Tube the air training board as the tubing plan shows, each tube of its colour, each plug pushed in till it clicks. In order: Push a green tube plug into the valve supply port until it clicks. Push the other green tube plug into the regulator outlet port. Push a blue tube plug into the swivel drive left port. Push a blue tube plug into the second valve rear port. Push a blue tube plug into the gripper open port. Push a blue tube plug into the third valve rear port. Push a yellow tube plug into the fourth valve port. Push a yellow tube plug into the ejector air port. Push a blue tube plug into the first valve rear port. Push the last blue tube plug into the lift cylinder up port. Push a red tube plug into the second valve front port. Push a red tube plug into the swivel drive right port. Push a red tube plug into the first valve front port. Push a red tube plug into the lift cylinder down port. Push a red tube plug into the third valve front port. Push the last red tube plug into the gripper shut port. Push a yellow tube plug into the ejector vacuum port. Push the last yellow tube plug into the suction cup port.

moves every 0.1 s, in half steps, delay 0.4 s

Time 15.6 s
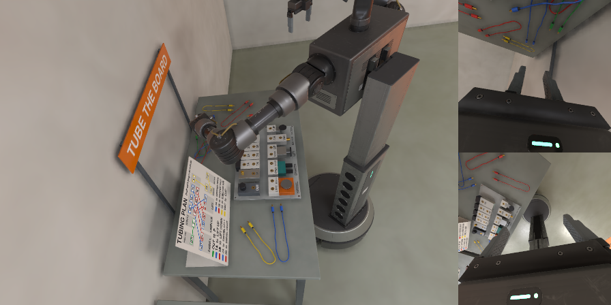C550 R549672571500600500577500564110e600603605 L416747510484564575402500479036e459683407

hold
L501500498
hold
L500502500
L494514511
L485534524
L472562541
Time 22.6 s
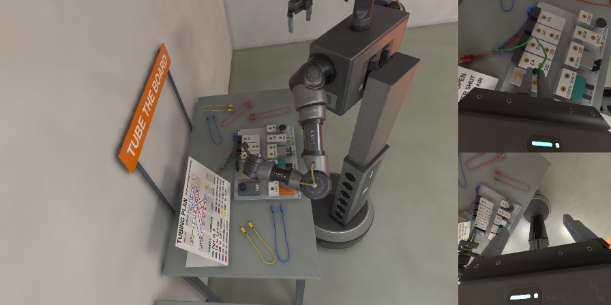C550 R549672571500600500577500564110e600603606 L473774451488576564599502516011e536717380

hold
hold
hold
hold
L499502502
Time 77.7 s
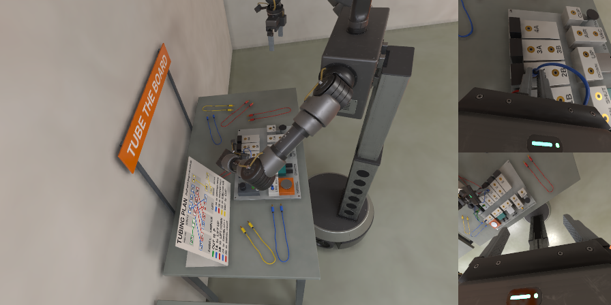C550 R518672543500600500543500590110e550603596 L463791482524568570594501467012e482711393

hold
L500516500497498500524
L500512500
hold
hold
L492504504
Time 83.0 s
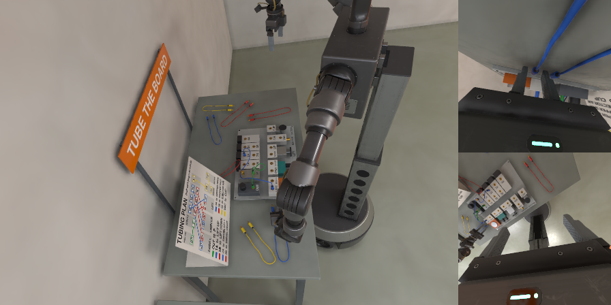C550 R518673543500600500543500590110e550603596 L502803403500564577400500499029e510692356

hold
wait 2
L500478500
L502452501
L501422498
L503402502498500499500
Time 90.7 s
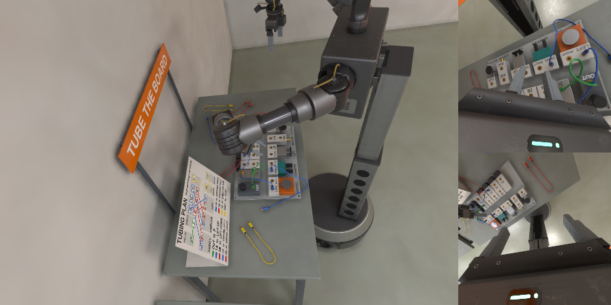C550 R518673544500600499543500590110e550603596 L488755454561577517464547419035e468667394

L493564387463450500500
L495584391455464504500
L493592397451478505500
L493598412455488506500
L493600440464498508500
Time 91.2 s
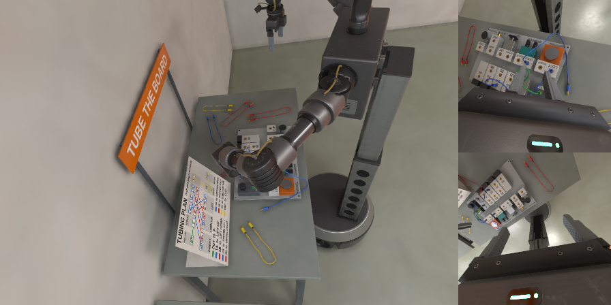C550 R518672543500600500543500590110e550603596 L486758423549579537518533407035e491667364

L497598468475504506500
L498584489485504506500
L500566500492504504500
L499548502495502504500
L499530502
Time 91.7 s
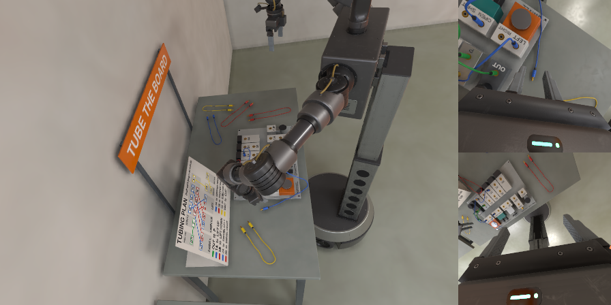C550 R518672543500600500543500590110e550603596 L484782405542590515526503404035e487673369

L500514500
hold
hold
L500500500500500500493
L500512500500502500500
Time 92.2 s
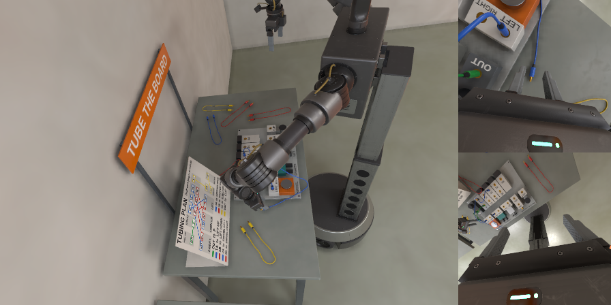C550 R518673543500600500543500590110e550603596 L484793405541591510525500403035e483679374

L500526500500504500500
L500540500501504498500
L500542500501504498500e494534518
L502538501e496534515
L502530501500502500500e500528510
L502516501
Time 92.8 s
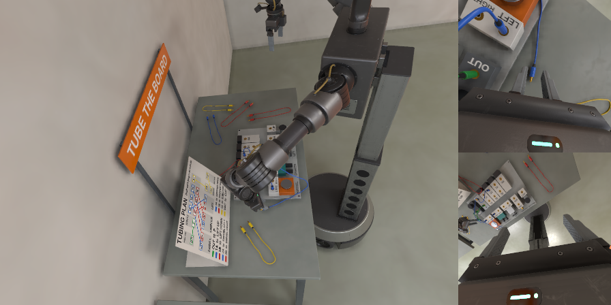C550 R518672543500600500543500590110e550603596 L484796405541591510523500403028e482682376

hold
hold
L494500498499498502500
L490502497500496500500
L491502498500496500500
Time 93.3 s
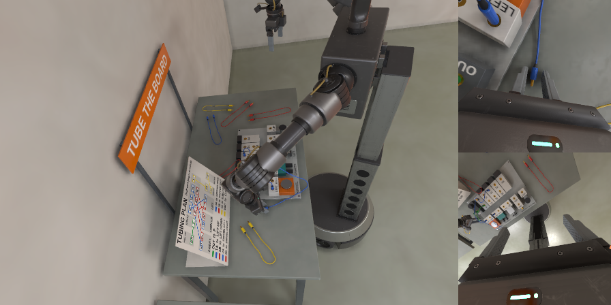C550 R518673543500600500543500590110e550603596 L484804405542590509522500402028e481687379

L497500500
hold
hold
L500500500500500500472
L500500500
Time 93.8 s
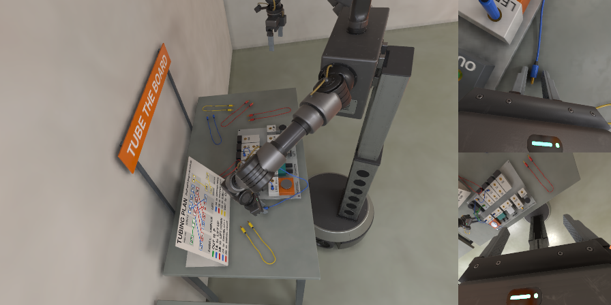C550 R518673543500600500543500590110e550603596 L483804405541590510523500403028e481688379

hold
hold
hold
hold
hold
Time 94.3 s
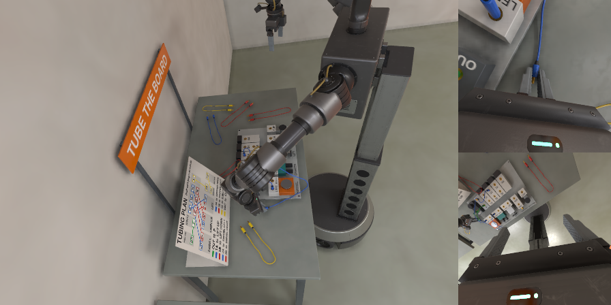C550 R518673543500600500543500590110e550603596 L483804405541590510524500403012e481688379

hold
L500480497
L500462490500496500500
L496458459499476502500
L494470428499456502500
L494486405499442502500
L493500402502442501500
L496516419503452500500
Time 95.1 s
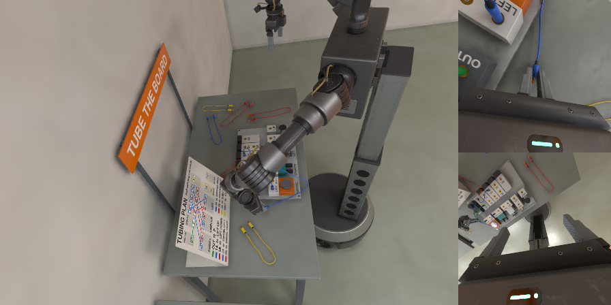C550 R518673543500600500543500590110e550603596 L482798402540591512529500404012e484684374

L495526444501464498500
L498532473
L499530492499494502500
L500520500499500502500
hold
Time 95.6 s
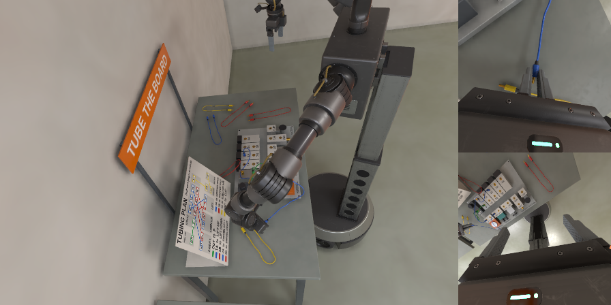C550 R518672543500600500543500590110e550603596 L481799381532590529566500425012e494682364

hold
hold
hold
L502500501500500500515
hold
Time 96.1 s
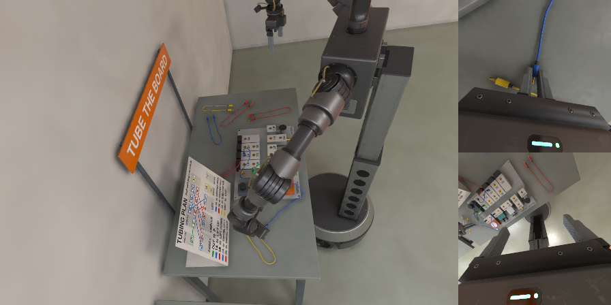C550 R518672543500600500543500590110e550603596 L480804380531591529568500427012e493685366

L503500502498500503500
L505502504490500510487
L505502504480500520500
L503502502474500528500
L499502502469500534500
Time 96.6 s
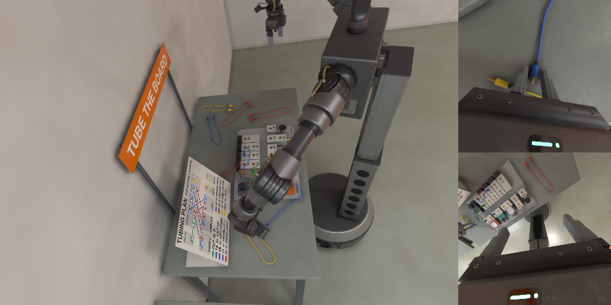C550 R518673543500600500543500590110e550603596 L481804380531591529568500427027e494685366

L498502499465500536500
L497500498464500538500
L496498495464500538500
L498498496464500538500
L497496498464500538500e488518513
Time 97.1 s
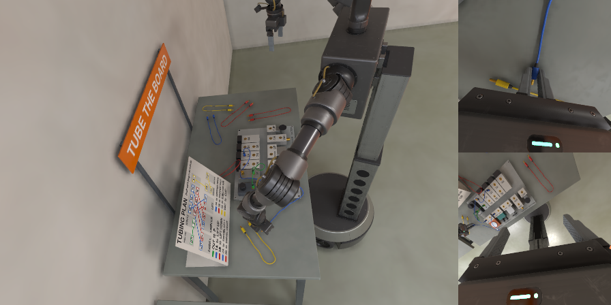C550 R518672543500600500543500590110e550603596 L481804381507599507568500427014e500680360

L498496499463500540500
L497496498463500540500
L501498498464500538500
L502498501465500536500
L502498501468500533500
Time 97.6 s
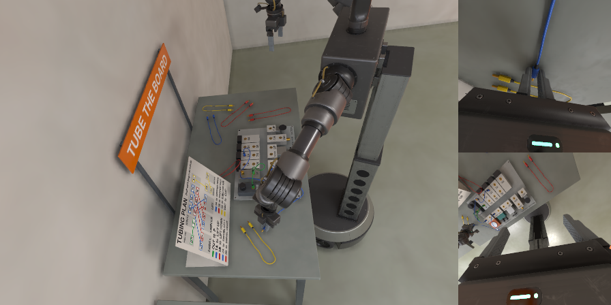C550 R518672543500600500543500590110e550603596 L480804380475594477568500427014e499682361

L502498501471500528500
L501498498476500525500
L500496500483500520500
L500498500489500512500
hold
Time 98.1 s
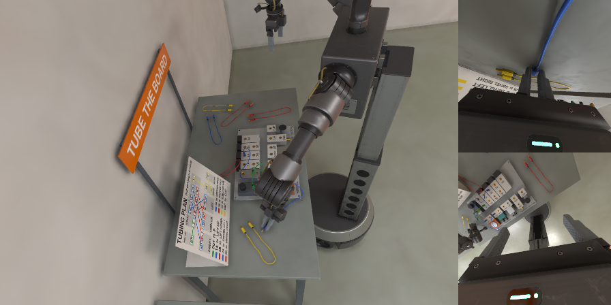C550 R518673543500600500543500590110e550603596 L481803380450573454568500427014e494696369

hold
hold
hold
hold
L500500500500500500486
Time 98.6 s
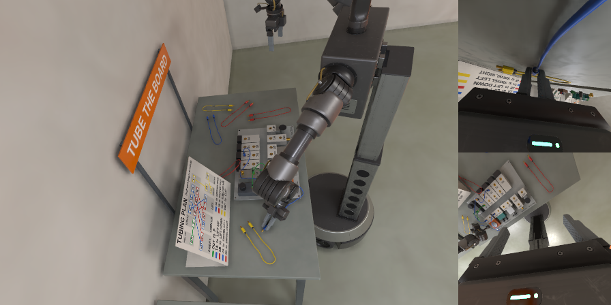C550 R518673543500600500543500590110e550603596 L481803380444564448568500427014e493701373

hold
hold
hold
hold
hold
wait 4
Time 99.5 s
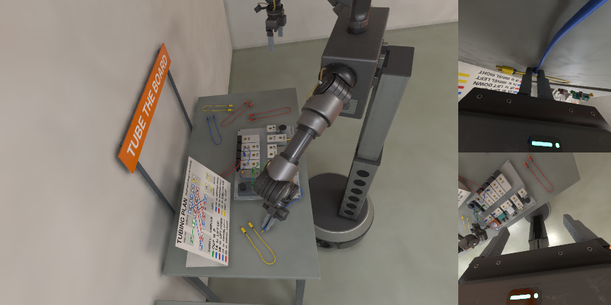C550 R518673543500600500543500590110e550603596 L481803380444564448568500427011e493701373

L502480501502500497500
L502456501508500493500
L501432498519500484500
L502420501532500474500e549384422
L504414511541502466500e576376412
L510412523547504460500e590384420
L522416544550506460500e587404441
L533426562550508460500e574432458
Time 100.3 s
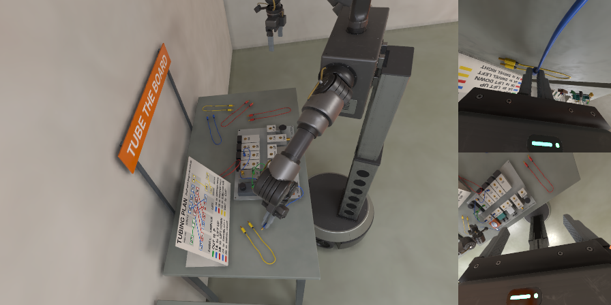C550 R518673543500600500543500590110e550603596 L481794380449572454568501427011e497686363

L539436577548510459500
L543444585548510456500
L541452588546510455500
L541458591545510454500
L538458596543510450500
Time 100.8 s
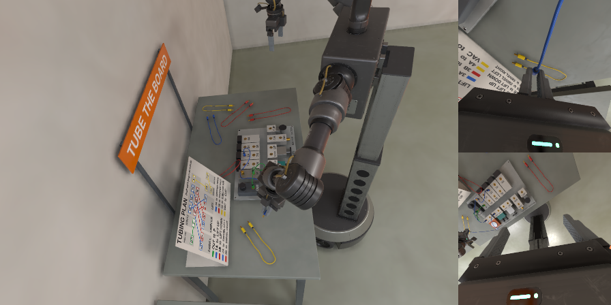C550 R518672543500600500543500590110e550603596 L485776388473595485567508426011e513667350

L535456604541510448500
L521456618539510449500
L506462632536510452500
L487470640531512458500
L472480637525510466500
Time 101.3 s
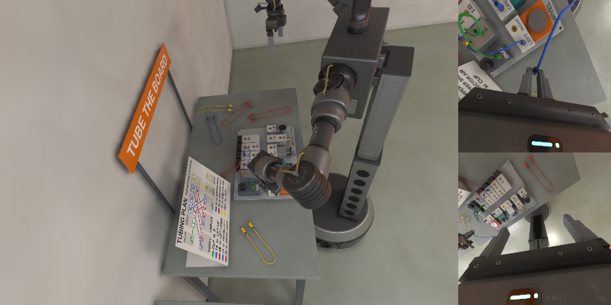C550 R518672543500600500543500590110e550603596 L496763411515595526564511424011e513665350

L462490634519508474500
L456498632513504480500e404540598
L445512629506502485500
L432524624500498493500
L423538619497494498500
